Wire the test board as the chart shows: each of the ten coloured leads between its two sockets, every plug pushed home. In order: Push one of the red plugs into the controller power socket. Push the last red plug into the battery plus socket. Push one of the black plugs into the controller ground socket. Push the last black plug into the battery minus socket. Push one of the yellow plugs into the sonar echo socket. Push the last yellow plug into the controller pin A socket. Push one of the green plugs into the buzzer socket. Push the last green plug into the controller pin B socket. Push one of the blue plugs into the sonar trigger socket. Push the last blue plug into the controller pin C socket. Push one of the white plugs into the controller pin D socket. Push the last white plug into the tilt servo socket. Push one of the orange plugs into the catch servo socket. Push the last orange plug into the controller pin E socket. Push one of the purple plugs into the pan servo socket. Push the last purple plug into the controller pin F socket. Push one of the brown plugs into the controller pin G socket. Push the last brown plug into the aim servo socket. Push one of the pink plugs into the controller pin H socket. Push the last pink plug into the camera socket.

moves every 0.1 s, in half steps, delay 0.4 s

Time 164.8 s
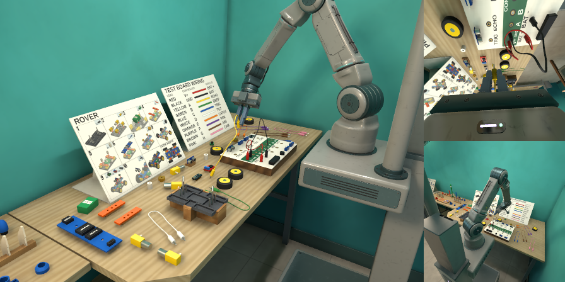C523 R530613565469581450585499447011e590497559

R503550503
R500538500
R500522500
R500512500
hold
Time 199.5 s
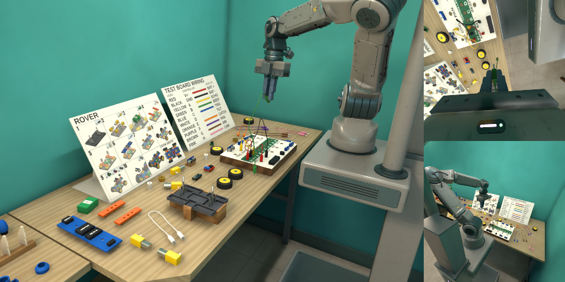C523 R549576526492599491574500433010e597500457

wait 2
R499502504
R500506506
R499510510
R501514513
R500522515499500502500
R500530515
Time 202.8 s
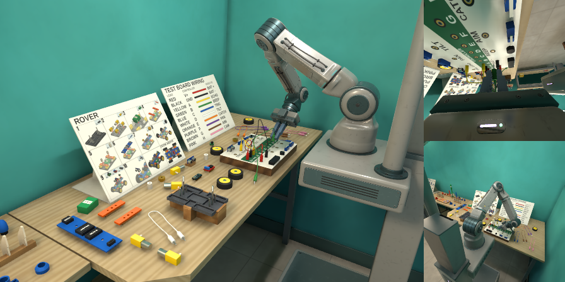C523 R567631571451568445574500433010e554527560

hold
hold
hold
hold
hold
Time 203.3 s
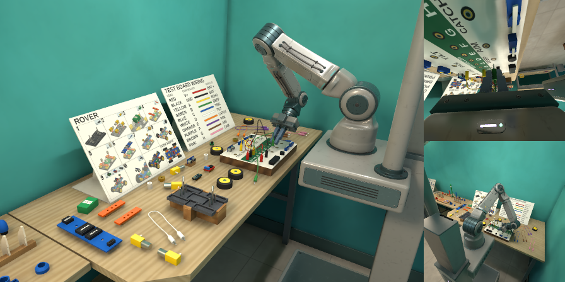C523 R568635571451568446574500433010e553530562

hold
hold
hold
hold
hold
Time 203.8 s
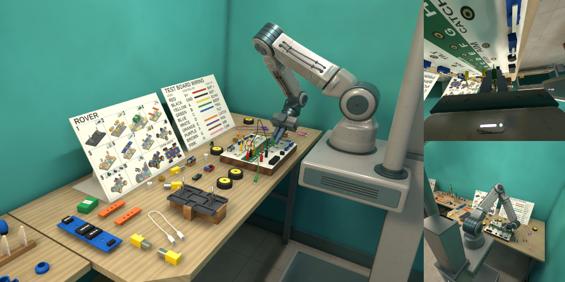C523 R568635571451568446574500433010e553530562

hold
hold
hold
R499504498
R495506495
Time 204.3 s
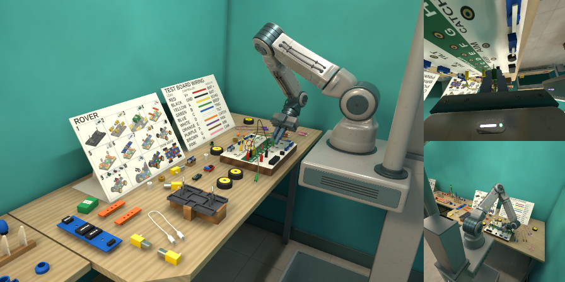C523 R568635571451568446574500433010e553530562

R497510495
R499510498
R500512500
R499512502
R500512500
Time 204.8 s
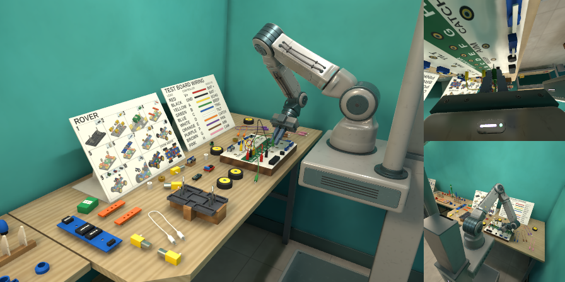C523 R567636570451568446574500433010e553531562

R500510500
R500510500
R500510500
R500510500
R500508500
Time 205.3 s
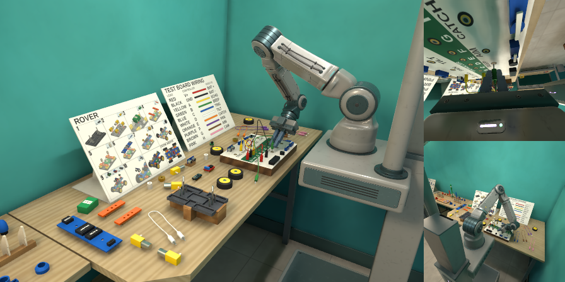C523 R567639570451568446574500433010e552533563

hold
hold
R500504500
R500506500
R500510500
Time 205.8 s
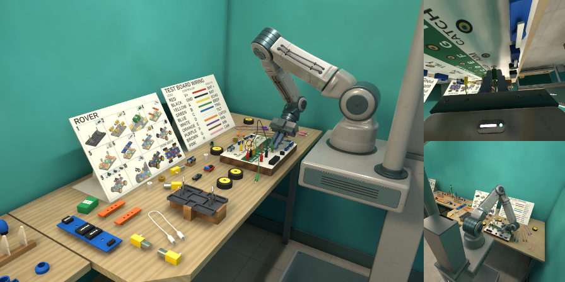C523 R567641570450568446574500433010e552535564

R500512500
R500514500501500498500
R500516500
R500516500
hold
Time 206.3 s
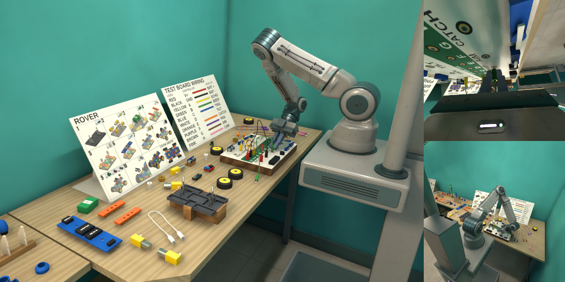C523 R567641570450567445574500433010e553535565

hold
R500508500
R500506500
hold
hold
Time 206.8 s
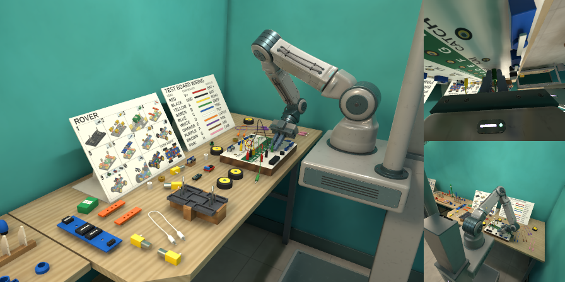C523 R567642570450566445574500433010e553537566

hold
hold
hold
hold
hold
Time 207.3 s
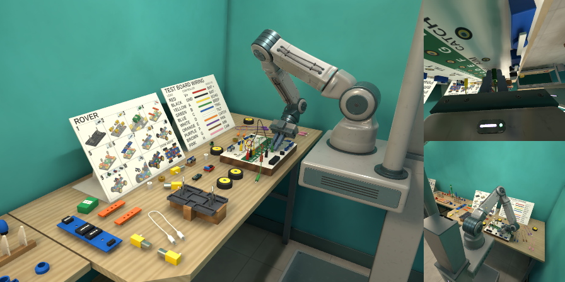C523 R567642570450567445574500433010e553536565

hold
hold
hold
hold
hold
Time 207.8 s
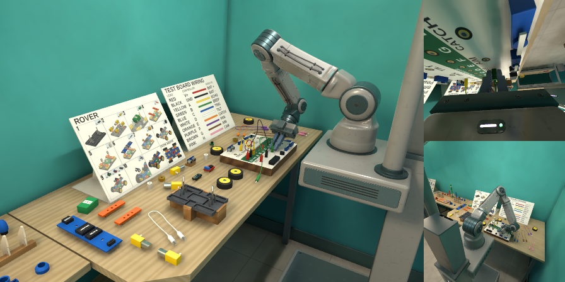C523 R567642570450567445574500433010e553536565

hold
hold
hold
hold
hold
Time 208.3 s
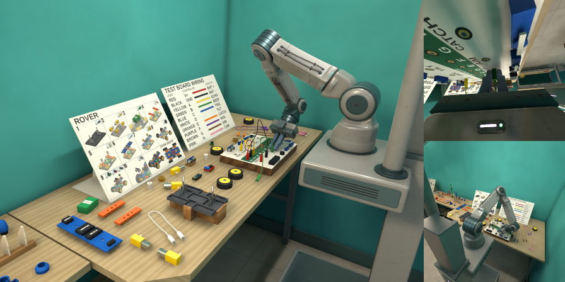C523 R567642570450567445574500433010e553536565

hold
hold
hold
hold
hold
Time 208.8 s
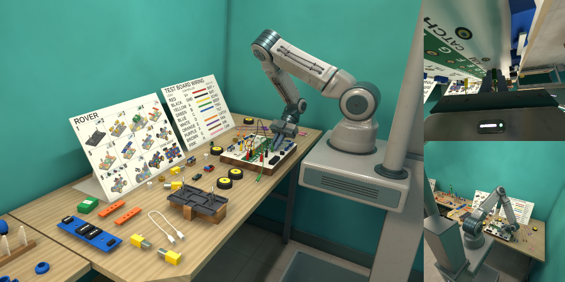C523 R567642570450567445574500433010e553536565

hold
hold
hold
hold
hold
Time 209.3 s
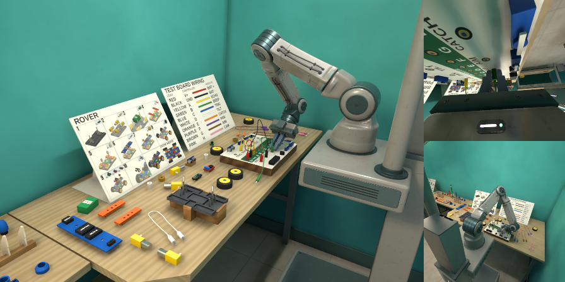C523 R567642570450567445574500433010e553536565

hold
hold
hold
hold
hold
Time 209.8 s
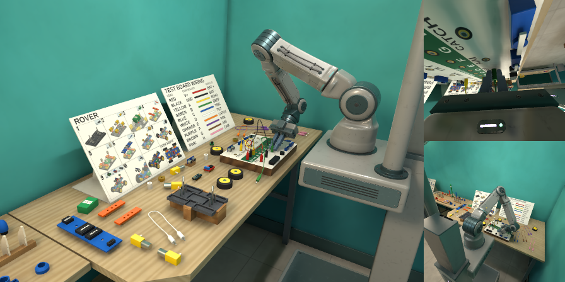C523 R567642570450567445574500433010e553536565

hold
hold
hold
hold
hold
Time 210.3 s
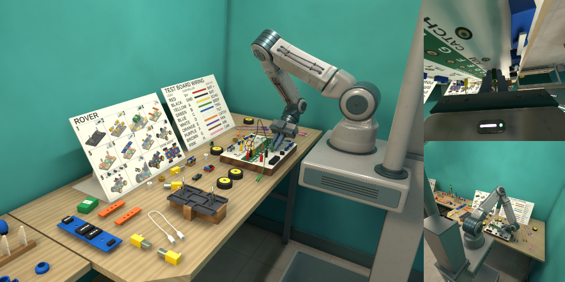C523 R567642570450567445574500433010e553536565

hold
hold
hold
hold
hold
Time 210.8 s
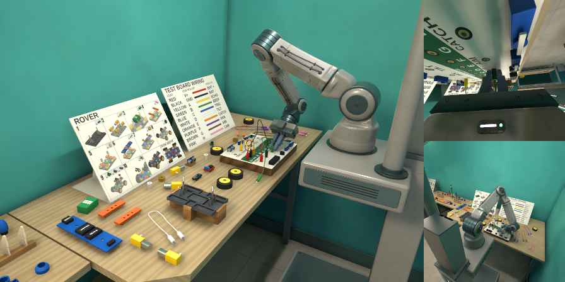C523 R567642570450567445574500433010e553536565

hold
R500504500501500498510
R500502500501500498508
R503494505
R510486511
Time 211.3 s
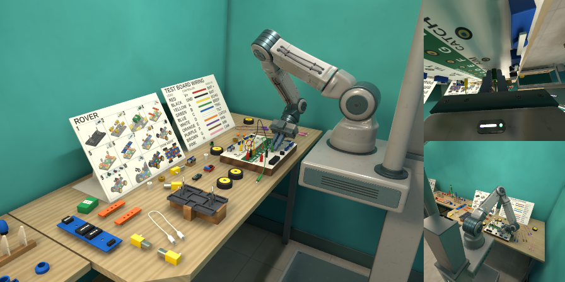C523 R567642570450567445574500433010e553536565

R518472519
R524460527502498501500e514476502
R523448529502494499500e514470493
R518444525502486499500e510466486
R506442516503478497500
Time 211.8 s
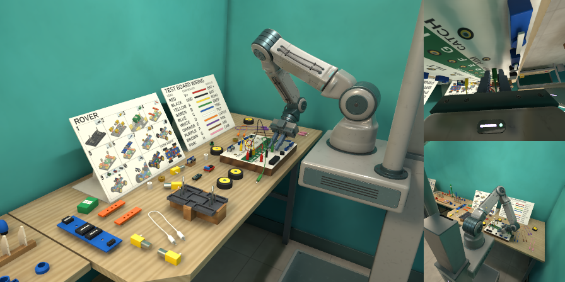C523 R568641571451567445574500433018e553535565

R497442510505470495503
R489444503505464495500
R485444500507462496500
R484448498507460496500
R485450496507460496500e492470444
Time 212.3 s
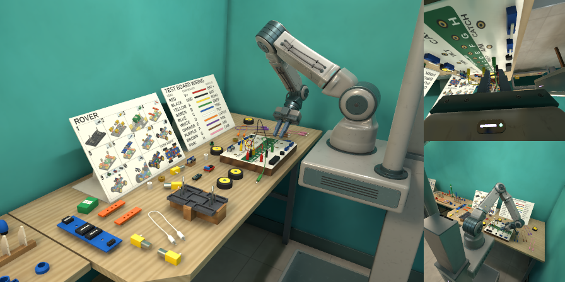C523 R572627577458570442581500442018e556525561

R483458493509460496500e490476446
R482464489509460498500e493476447
R481468487509460498500e497476448
R481470485509462498500e500476446
R481470485510462501500e502476447
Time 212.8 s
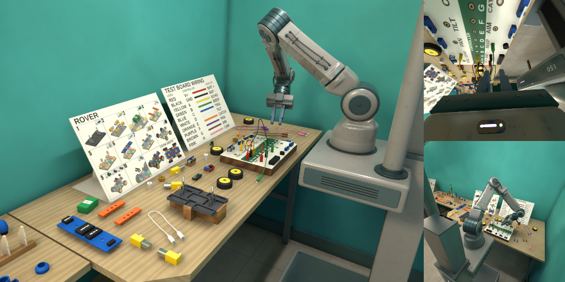C523 R569615577480575437595499469021e555517550

R481470485510460501500
R481470487510460501500
R481470485508460500500
R481472485508462502500
R481474485509462504500
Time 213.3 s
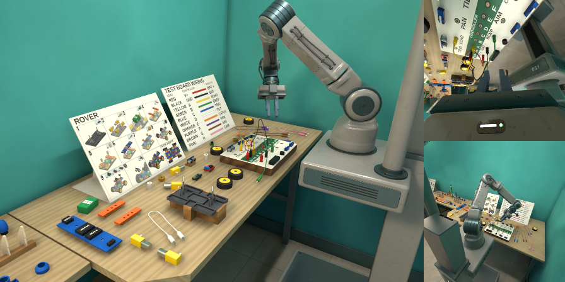C523 R564606574502580441600499503021e554511536

R480478482511462505500
R483484479513462506500
R483492477513462507500
R481496476512462509500
R482500475514464510500
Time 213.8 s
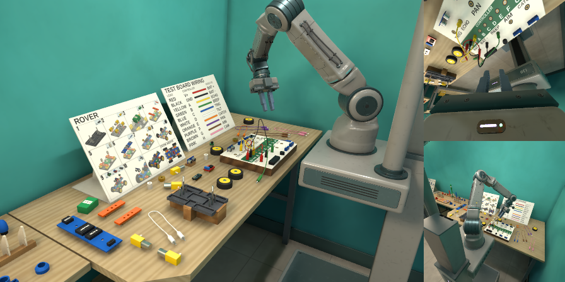C523 R560599570520585452593499537021e557504523

R482502473513464512500e532476450
R482502473513464514500
R482502473511462513500
R482502475511464513500e531484454
R482502473510464515500e519494443
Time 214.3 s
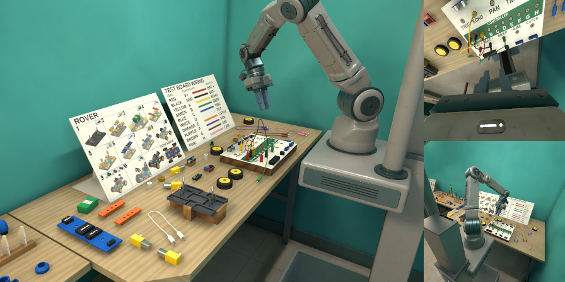C523 R554597564527592472574499567021e566496508

R482502473508464517500e519496443
R482502473508462517500e525494451
R482502475506464516500e531492461
R480502472506464516500e536486472
R480502472504464518500e535488476
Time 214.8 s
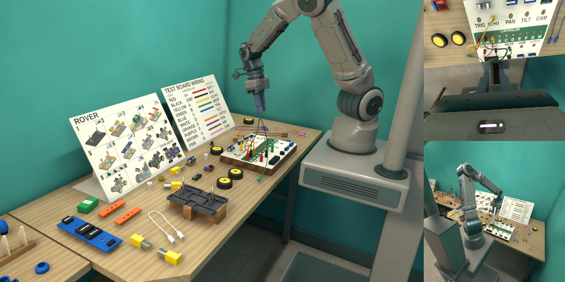C523 R550597557522597488551499586021e572493499

R482504473504464518500e536486483
R485508471502464517500e540482496
R487512470500462516500e544476514
R492520469500462516500e539476525
R494526467498462516500e534478530
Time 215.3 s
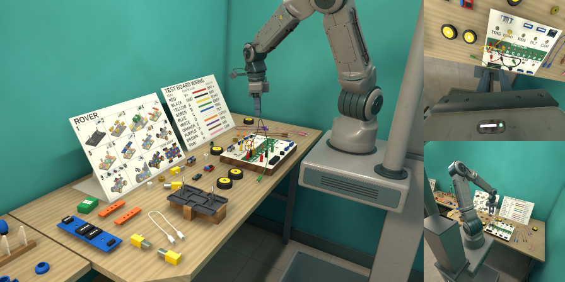C523 R545598550509600499521499598021e580491489

R495530465496462515500
R494530467496462515500
R494530467496464515500
R497530466494464515500
R497532464493462513500
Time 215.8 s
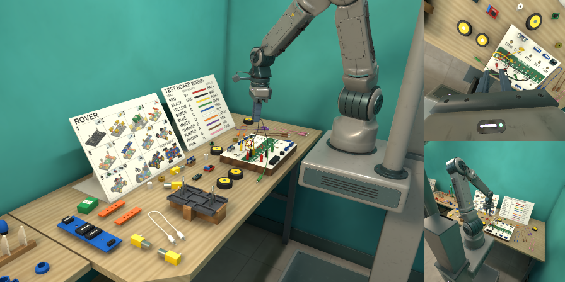C523 R543602542495600500488499599021e589486492

R495532465493462513500
R497534466493462513500
R499536467490462514500
R503546472488462513500
R506558477489462511500e426532522
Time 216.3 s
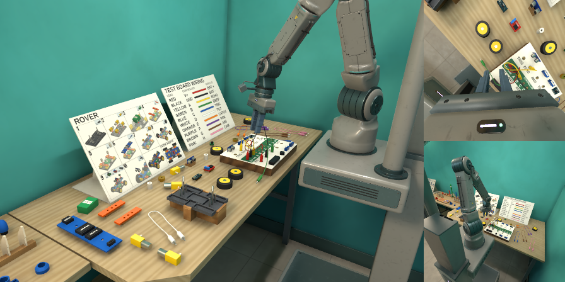C523 R541610533483598492457500590021e592483501

R513576481487462509500e403550524
R516582486487464509500e395564528
R514562493492476508500e421552525
R507534498495488505500e455532513
R505518497497494503500
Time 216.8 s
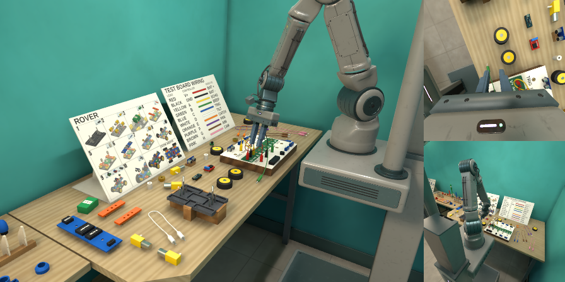C523 R541621526478595478430500571021e581487508

R502516499498494501500
R502516499
R502516499499494502500
R504518499499494502500
R507522496496496499500e466532487
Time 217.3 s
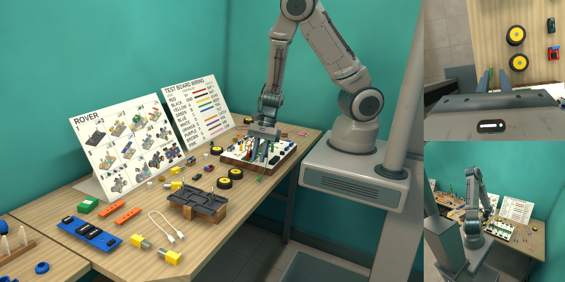C523 R544634524478592468418500557021e564498513

R514530493493498496500e431574418
R507522498496498499500e416620339
R496516501501494502500e424658308
R493518502503494505500e445678330
R497528503501494504500e461672380
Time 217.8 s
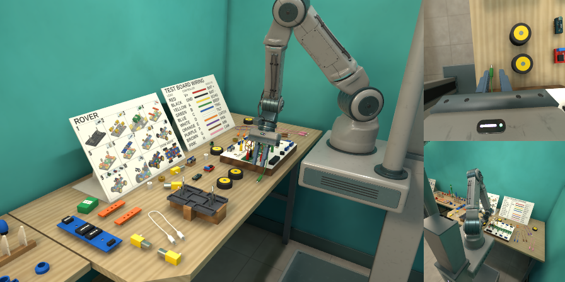C523 R545639523479591465415501553021e558503513

R499530502e477632430
R500522500e489580464
R502514501e495540486
Re498516499
hold
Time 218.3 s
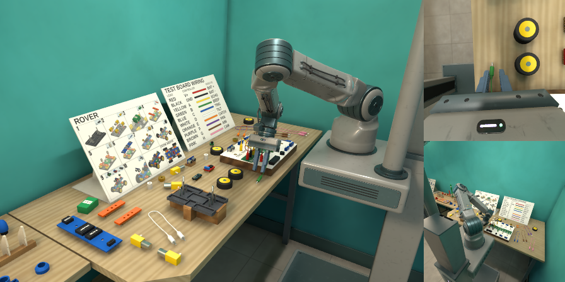C523 R546645523480591463413501549021e542540475

hold
R501500496498500501500e499516496
R500502492493500504500e495544486
R501504488490500508500e495570480
R501504488488502507500e496578484
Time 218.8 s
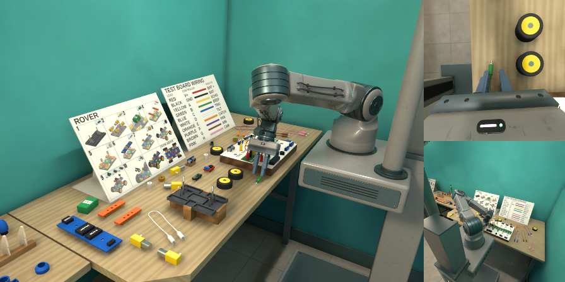C523 R546648523480591463413501549021e540551471

R503504488488502507500e498574493
R503504490490500506500e500560494
R502506494495500505500
R501508498
R500512500
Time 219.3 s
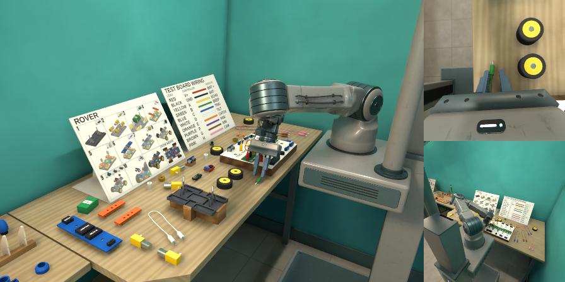C523 R546649521476587458413500549021e540563468

R499512502
R500510500
R502510501
R502512501e500512500
R500512500e502518501
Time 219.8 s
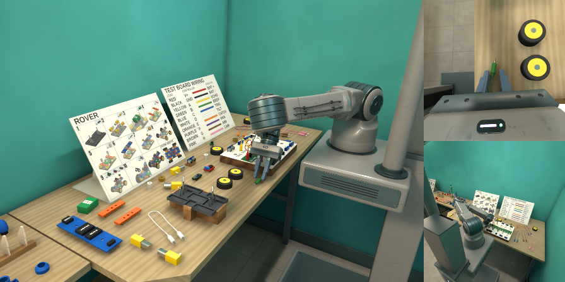C523 R546651520474585454413500550021e539571467

R500500500
hold
hold
hold
hold
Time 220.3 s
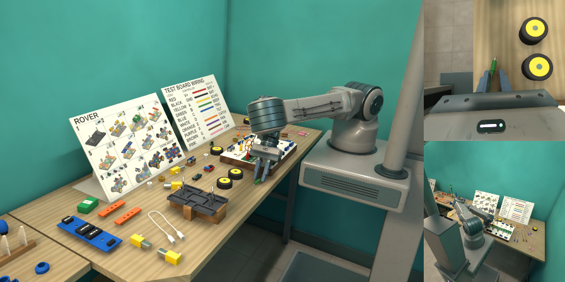C523 R546653520473584453413500550021e539573468

hold
hold
hold
R497500495500502500500
R494500490500506500500
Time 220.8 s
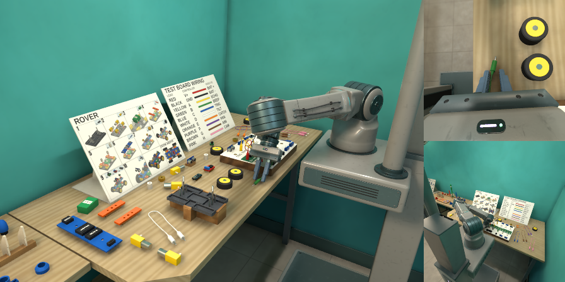C523 R546653520473585454413500550022e539573467

R491500485500508500500
R490500485498508499500
R490500485500508500500
R491500487500506500500
R496500491
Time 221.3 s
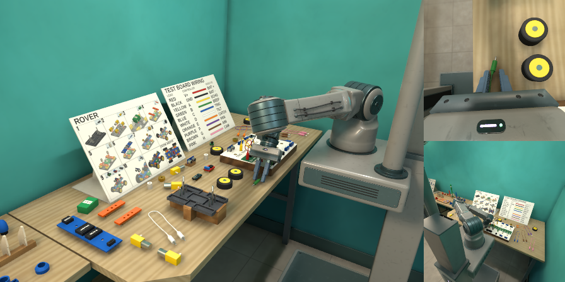C523 R546653519473585454414500551021e540572466

R499500498
hold
hold
R497500497500502500500
R494500492500504500500
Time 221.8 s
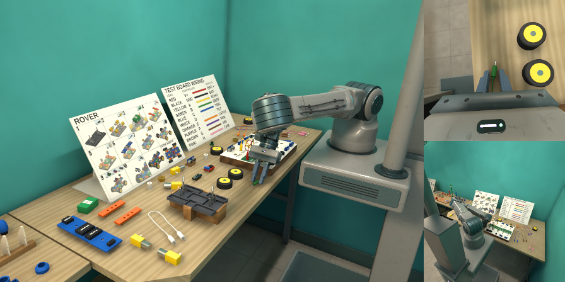C523 R544653515470585456417500556021e542569462

R492500490500506500500
R494500490500506500500
hold
R499500498
hold
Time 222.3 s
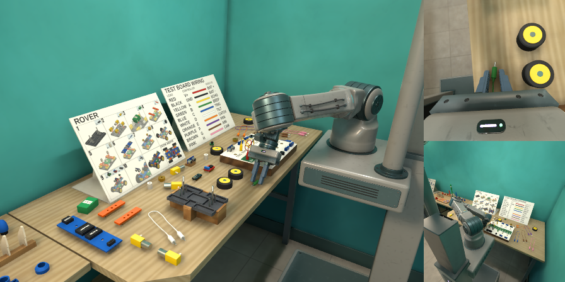C523 R543653515470585456418500557021e543568462

hold
R501500502
R503500503500500500479
hold
hold
hold
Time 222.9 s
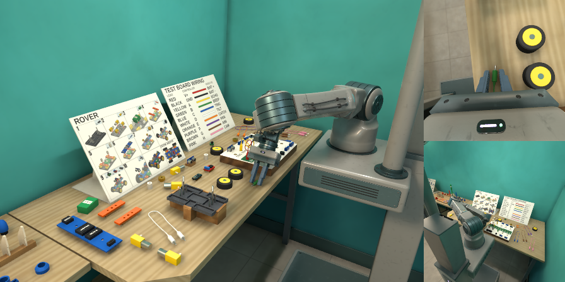C523 R542653513469585457419500559021e544567460

hold
hold
R499498502
R499492504503500497500
R497484505508502494500
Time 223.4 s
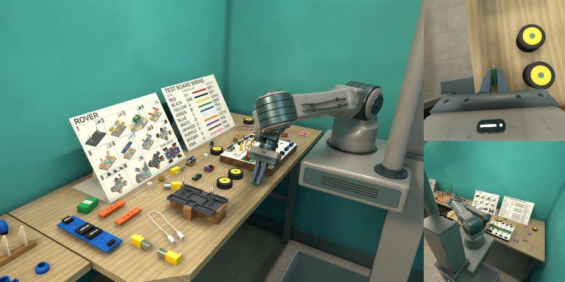C523 R543653514469585457419500559011e543567461

R496470507515504490500
R493458511523506485500e546464442
R493450513524510481500e554464438
R494450515524518479500
R495450517522524481500
R499452518521530483500
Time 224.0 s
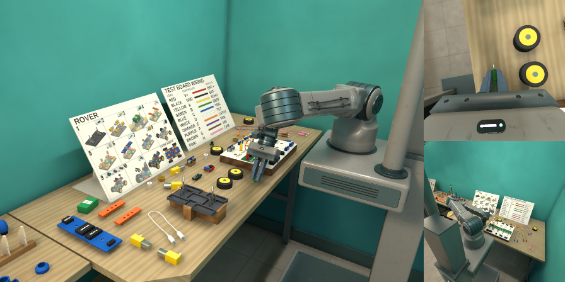C523 R542648515473589464421500561011e546564457

R501454519517532482500e540480465
R501456519515534481500e532488473
R502458517513534481500e524496479
R504460516513534481500e518500486
R510466517511536482500e511502490
